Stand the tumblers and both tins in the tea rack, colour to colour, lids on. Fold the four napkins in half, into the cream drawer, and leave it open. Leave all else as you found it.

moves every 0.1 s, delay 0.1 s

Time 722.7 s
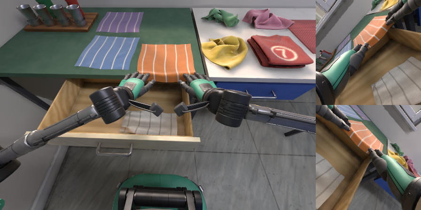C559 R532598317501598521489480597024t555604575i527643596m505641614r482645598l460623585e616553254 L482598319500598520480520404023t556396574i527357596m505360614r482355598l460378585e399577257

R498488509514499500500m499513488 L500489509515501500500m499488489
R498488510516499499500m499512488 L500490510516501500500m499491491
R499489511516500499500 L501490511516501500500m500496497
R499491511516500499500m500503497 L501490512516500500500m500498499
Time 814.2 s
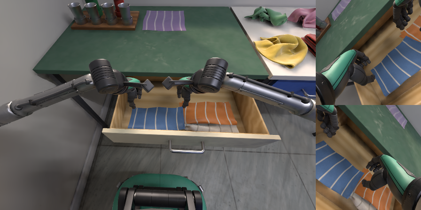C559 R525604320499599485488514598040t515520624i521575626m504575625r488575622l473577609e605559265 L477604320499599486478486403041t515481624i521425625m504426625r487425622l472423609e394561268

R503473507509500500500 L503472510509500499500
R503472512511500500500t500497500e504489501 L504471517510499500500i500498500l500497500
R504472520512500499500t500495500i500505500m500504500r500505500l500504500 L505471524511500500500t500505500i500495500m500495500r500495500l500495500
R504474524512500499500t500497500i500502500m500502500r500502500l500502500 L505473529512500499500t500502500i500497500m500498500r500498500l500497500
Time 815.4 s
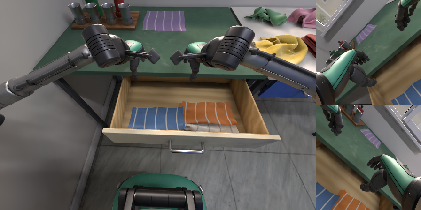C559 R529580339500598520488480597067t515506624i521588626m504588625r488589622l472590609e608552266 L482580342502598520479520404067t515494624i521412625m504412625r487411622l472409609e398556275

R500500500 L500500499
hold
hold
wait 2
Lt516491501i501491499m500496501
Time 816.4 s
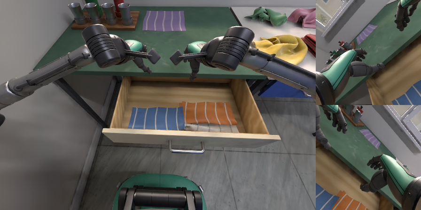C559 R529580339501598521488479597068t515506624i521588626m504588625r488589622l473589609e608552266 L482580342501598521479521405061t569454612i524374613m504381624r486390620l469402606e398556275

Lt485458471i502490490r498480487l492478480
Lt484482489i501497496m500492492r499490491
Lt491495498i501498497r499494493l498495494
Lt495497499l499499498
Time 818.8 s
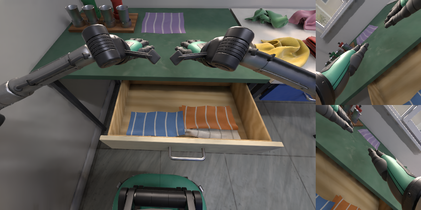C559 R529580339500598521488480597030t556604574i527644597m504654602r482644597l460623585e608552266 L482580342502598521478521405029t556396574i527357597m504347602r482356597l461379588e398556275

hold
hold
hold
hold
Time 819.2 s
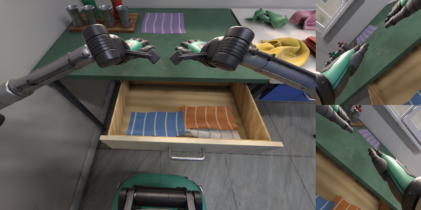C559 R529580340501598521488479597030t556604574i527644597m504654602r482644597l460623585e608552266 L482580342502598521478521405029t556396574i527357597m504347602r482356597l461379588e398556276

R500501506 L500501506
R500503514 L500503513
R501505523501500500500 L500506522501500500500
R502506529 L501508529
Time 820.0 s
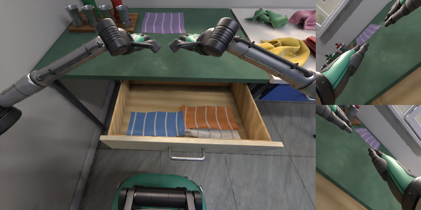C559 R530584358501598521488479597030t556604574i527644597m504654602r482644597l460623585e601553271 L482585360501598521479521405029t556396574i527357597m504347602r482356597l461379588e405558280

R500507546502500500500e478499517 L500508545502500499500e520497514
R501507545502500500500e477500516 L500508547503499499500e522496515
R502508545503500500500e475499516 L500509548e526496515
R501510546e471498516 L501510548e530496515
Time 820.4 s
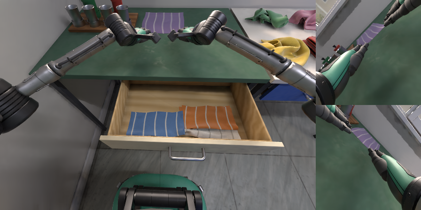C559 R530587377501597522488478597030t556604574i527644597m504654602r482644597l460623585e592553279 L483588379501597523480523405029t556396574i527357597m504347602r482355597l461379588e413557285

R501510546503501500500 L501509547502500500500e534494515
R500511544 L501510545503500500500e537493515
R501513539 L501513540e537493513
R501517533 L501515534e538492511
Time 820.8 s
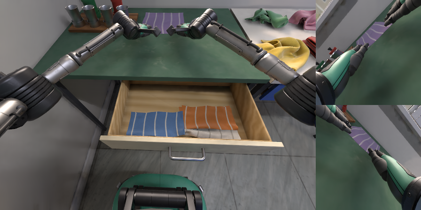C559 R531592395501597524489476596030t556604574i527644597m504654602r482644597l460623585e579551286 L483593397501597524480524405029t556396574i527357597m504347602r482355597l461379588e427555292

R501517527 L501516527
R501515521 L501513520
R501510514 L501510512
R501506508 L501505507
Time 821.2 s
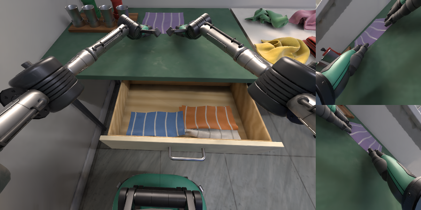C559 R531599405501597524489476596030t556604574i527644597m504654602r482644597l460623585e564550290 L483600407501597525480525405029t556396574i527357597m504347602r482355597l461379588e442551295

R500502504 L501502503501499500500
hold
L500500500
hold
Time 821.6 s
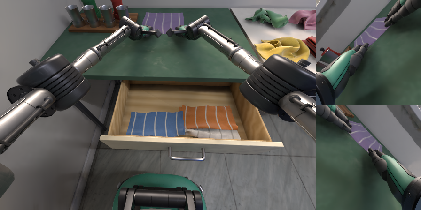C559 R531600407501597525489475596030t556604574i527644597m504654602r482644597l460623585e559549291 L484601409501597526480525405029t556396574i527357597m504347602r482355597l461379588e446550295

hold
L500500500
R500501499 L500501500
R500502499 L500502500
R500503500
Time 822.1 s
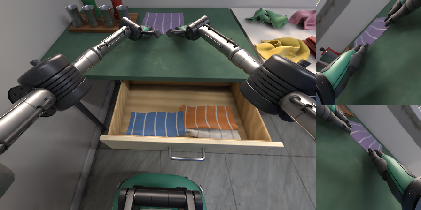C559 R531601407501597525489475596030t556604574i527644597m504654602r482644597l460623585e560549291 L484601409501597526480526405029t556396574i527357597m504347602r482355597l461379588e447550295

R500502500 L500502499
R500501500 L500502499
R500501500 L500502500
R500502500 L500502500
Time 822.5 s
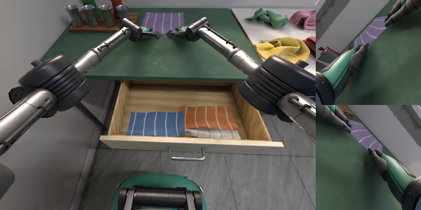C559 R532602407501597525489475596030t556604574i527644597m504654602r482644597l460623585e559549291 L484602409501597526481526405029t556396574i527357597m504347602r482355597l461379588e447551295

R500502500 L500502500
R500503499
L500501500
Lm501500501
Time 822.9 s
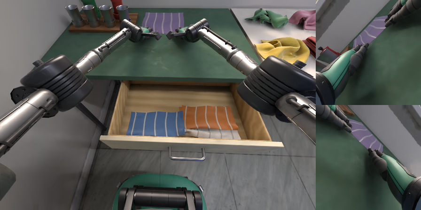C559 R531603407501597525489475596030t556604574i527644597m504654601r482644597l460623585e558549291 L484603409501597526480526405030t556396574i527357597m504346601r482355597l461379588e448551295

L500501499
Lm501501501
Rm500499501
R500500500 Li499500501m500502501
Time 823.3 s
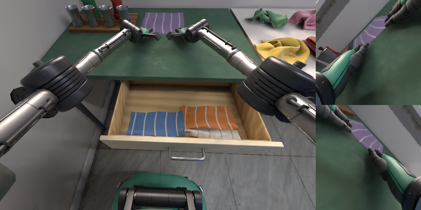C559 R531603407501597525489475596030t556604574i527644597m504654601r482644597l460623585e558550291 L484603409501596526481526405030t556396574i527356596m504346602r482355597l461379588e447551295

R500501500 Lm500501500
R500502500 L500502500m500505504
Rm500499502 Li500501500m500505504
R500502500 Lm500500499
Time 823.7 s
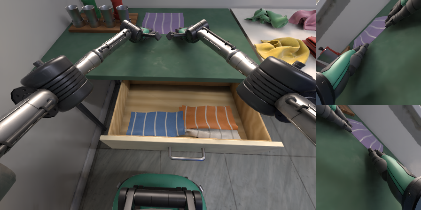C559 R532603407501597526489475596031t556604574i527644597m504654601r482644597l460623585e558550291 L484603409502596527480527406029t556396574i526356597m504348603r482355597l461379588e447551296

Rm501498503 L499504499m501499497
R500502500 Li501501500m501499497
R500503500m501497502 L499503499i501500500m501499496
Li501500499m501499495
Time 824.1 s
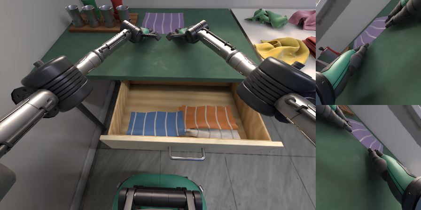C559 R531603407501596527489474596031t556604574i527644596m504654601r482644597l460623585e558550291 L484603409502596527481527406029t556396574i526358598m504346602r482355597l461379588e448551296

Rm500497502 Li501500498m501499495
Rm500497501 Li501500498m500501500
R500503499 Li501500498m499501503
Rm501498500 Li500500497
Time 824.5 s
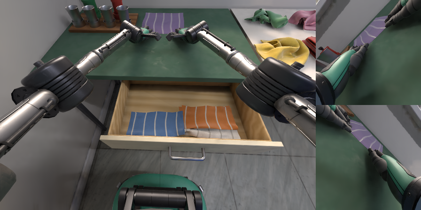C559 R531603407501596527489473596031t556604574i527644596m504655601r482644597l460623585e558550291 L484603409502596527481527406029t556396574i527357597m505347599r482355597l461379588e448551296

Rm501497501 Li501499496m500501503
Ri500499501m501496504 Li501498494
R500501498 L500500498i500499498m500501502
R500501495i500498502 L500501496i499500502m500501502
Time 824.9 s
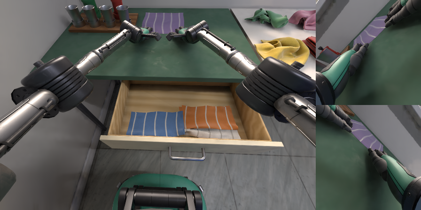C559 R531603407501596526489474596031t556604574i527644596m504653600r482644597l460623585e558550291 L484603409501596527481526406031t556396574i528355592m504346601r482355597l461379588e447551295

R500502490498500500500m501495506 L500501491498500500500i499502505
R500501483497500500500 L499500484497500500500m500503503
R499501476496500500500m500494507 L499500477496501501500m501504504
R499501472495500500500m500495507 L498500473496501501500m501504505
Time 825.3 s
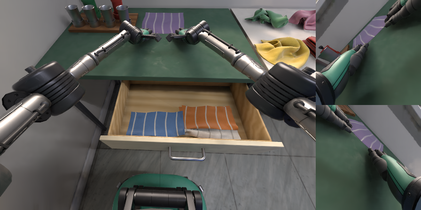C559 R531603401501597525489476596030t556604574i527643597m505654600r482644597l460623585e568553289 L483603403501597524480524405031t556396574i527356596m504345599r482355597l461379588e438555294

R499502471495499500500 L498500472496500500500
R500501471495499500500i500501500 L498501472495500500500m501505506
R500502470495500500500 L499501472495500500500
R499502470m501493508 L499502471
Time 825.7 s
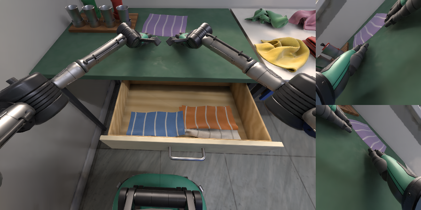C559 R531602392501598521489479597031t556604574i527644597m504655599r482645597l460623585e577556285 L483602394501598521480521404031t556396574i527356596m504345600r482355597l461379588e429558291

R499503470496500500500i500500499m501492509 L498502470497500501500m500506507r500501501
R499504470 L498503470r500500501
R499504470i500499500m501491510 L498503471497501500500i500502502m500507508
R499504470i500500501m501490511 L499503471m501506507
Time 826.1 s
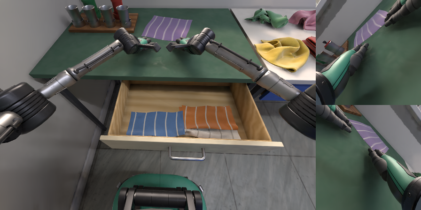C559 R530602380501598520489480597032t556604574i527644596m504656599r482645597l460623585e585559281 L482602382500598520480520404031t556396574i526356596m504345600r482355597l461379588e420561287

R499503469 L499503470i501502502r500501500
R499504469m501489512 L499504470497500501500m501507507r500500499
R499504469 L499503470m501508508
R499504470m502489512 L499503470i500502502r500500501
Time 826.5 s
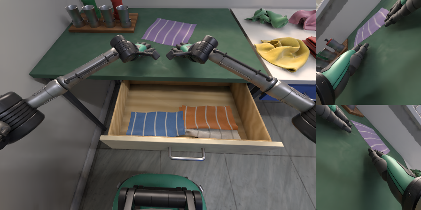C559 R530602369501598520489480597031t556604574i527644597m504655600r482645597l460623585e592561275 L482602371501598519480519404030t556396574i527356596m504345600r482355597l461379587e413564282

R499504470m502488512 L498503470i500502503m501508509r500500501
R498504469496500500500 L498504470m501508509
R499504469m501488512 L499504470r500500499
R499505469m501488512 L499504470497500500500
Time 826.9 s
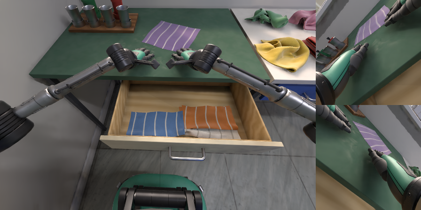C559 R529601358500598520489481598031t556604574i527644597m505654601r482645597l460623585e597562270 L481602360501598519480519404030t556396574i527356597m504345600r482355598l461379587e407566277

R499505469 L499503470i500501501m501509509r500501500
R499504469 L499503470m501509510r500500501
R498504469m501487513 L499504470
R499504469 L499504470i500501501m501509510l500500499
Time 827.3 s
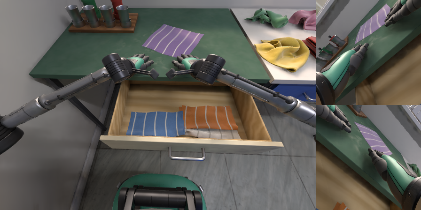C559 R528601345500598519489481598031t556604574i527644597m504654601r482645597l460623585e603563264 L480602347501598519480519404030t556396574i527356597m504346601r482354597l461378587e401567271

R499504469 L499503470
R499504469m501487513 L499503470m501510510l500500499
R499504470 L499504471l500500499
R498504472 L499504473l499497496
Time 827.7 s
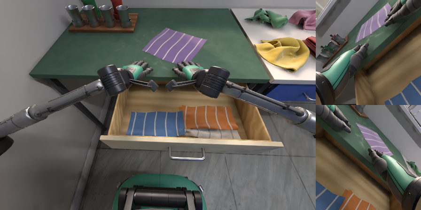C559 R528601335500598519489481598030t556604574i527644597m504654602r482645597l460623585e605564261 L480601337501598519480519404029t556396574i527357597m504346602r482355598l461381590e398567267

R499504477m501487512 L499504478m501509509
R499504484 L499503485
R500504490 L499503491496500501500i499500500
hold
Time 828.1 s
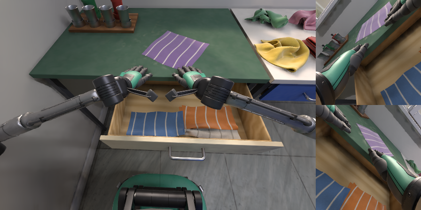C559 R527601328500598519489481598030t556604574i527644597m504653602r482645597l460623585e608564257 L479601329501598518480518404030t556396574i527357597m505346601r482355598l461380589e395567264

hold
L500504498m501510510
Rm501488511
L500499500500500500500
L501498500499501500500i500501500m501511510
L501497500497501500500m500510509
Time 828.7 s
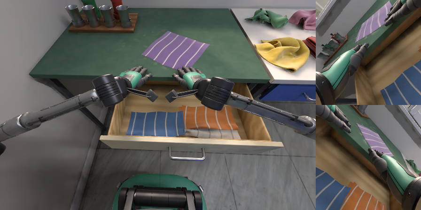C559 R527601327500598519489481598030t556604574i527644597m504653602r482645597l460623585e608564257 L479601329500598518480518404029t556396574i526357597m505347602r482355598l461380589e395567264

L501494505496502501500i501499500m500508507
L502491511497504501500m501506506
Rm502489511 L503493522499507501500
L504497531499509501500i500499499m501501501
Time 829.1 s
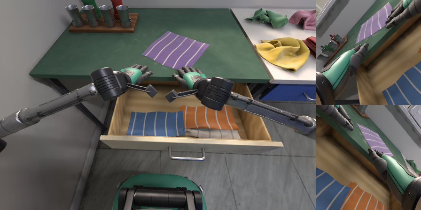C559 R527601327500598519489481598030t556604574i527644597m504653602r482645597l460623585e608564257 L480598331500599516477516404026t556396574i527356596m504354609r482355598l461380589e396566266

L505499536500510502500m500499500
L505500536500510502500m500498499
L504501535500510501500m500495496
L503501533500510501500m500497497
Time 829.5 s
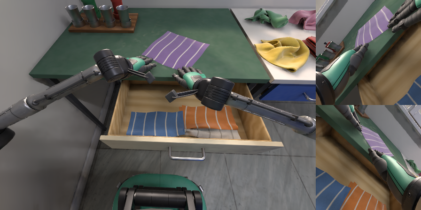C559 R527601327500598519489481598030t556604574i527644597m504653602r482645597l460623585e608564257 L482598346500599515463514408027t556396574i527355595m505353609r482355598l461380589e401564273

L503504526501507501500m500495494
L504508517501504500500m499496495e507498507
L503509510501502500500
L501507506m500499499
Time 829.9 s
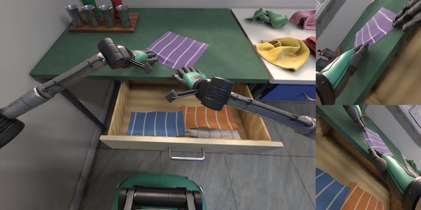C559 R527601327500598519490481598030t556604574i527644597m504653602r482645597l460623585e608564257 L483599355500599515455514412030t556396574i527355595m505347602r482355598l461380588e404564276

hold
Rm501490511 L500503500499500500500
Lm499502503
Rm501489510 Lm499503504
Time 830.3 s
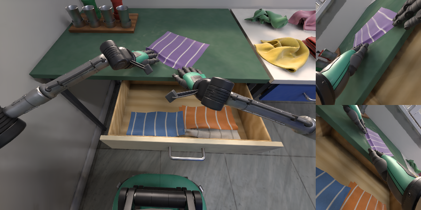C559 R527601327500598519489481598030t556604574i527644597m504653602r482645597l460623585e608564257 L484601356500599517454515413031t556396574i527355595m505344599r482355598l460380588e404564276

R500505499
Rm501490509 Lm499504504
L499503501m499504505
Rm502490510 Lm499504505
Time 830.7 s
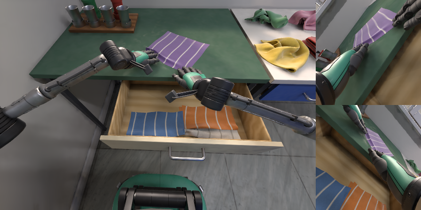C559 R527601327500598519489481598030t556604574i527644597m504653602r482645597l460623585e608564257 L484601356501599517453515413031t556396574i527355595m504345600r482355598l460380588e404564276

Lm499505505
Lm499505506
Lm499505506
Lm499506506
Lm499506506
hold
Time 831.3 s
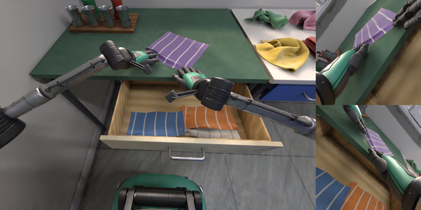C559 R527601327500598519489481598030t556604574i527644597m504654602r482645597l460623585e608564257 L484601356501598517453516413031t556396574i527355595m504345600r482355598l460379588e404564276

L499503499m499507507
hold
Lm500507508
Lm500507508
hold
L499504500m500507508
L499504499m500508509l500498497
L498504497
L496503495
